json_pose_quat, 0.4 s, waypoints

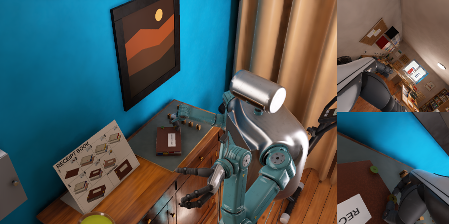R 265 -534 44, 0 0 -100, 14 -99 0, 7, tips 17 32 106, 18 63 108, 6 45 62. L 465 407 611, 99 -11 0, -11 -99 0, 96, tips 15 12 123, 21 -106 124, 4 -106 125. Base. Camera 621 1024 1339, -16 -79 -59, -97 22 -3
{"right": {"position": [0.265, -0.534, 0.044], "rotation": [0.000, 0.998, 0.068, 0.000], "gripper": 0.007, "thumb": [0.017, 0.032, 0.106], "index": [0.018, 0.063, 0.108], "middle": [0.006, 0.045, 0.062]}, "left": {"position": [0.465, 0.407, 0.611], "rotation": [0.041, 0.706, -0.040, 0.706], "gripper": 0.096, "thumb": [0.015, 0.012, 0.123], "index": [0.021, -0.106, 0.124], "middle": [0.004, -0.106, 0.125]}, "base": [0.000, 0.000, 0.000]}

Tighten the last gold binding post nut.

{"right": {"position": [0.265, -0.534, 0.043], "rotation": [0.000, 0.979, 0.204, 0.000], "gripper": 0.011, "thumb": [0.017, 0.029, 0.106], "index": [0.018, 0.066, 0.108], "middle": [0.007, 0.044, 0.063]}, "left": {"position": [0.465, 0.408, 0.611]}}
